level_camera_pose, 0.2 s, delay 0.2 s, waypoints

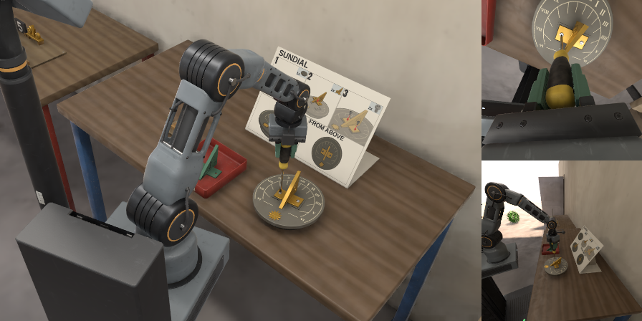R 148 926 1066, 1 100 1, 100 -1 -2, 29. Base. Camera 1982, 2 67 74, 100 -3 0
R537731516501600501600499498029 B500500500

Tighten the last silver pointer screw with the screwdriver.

R536732517500600500554500416000
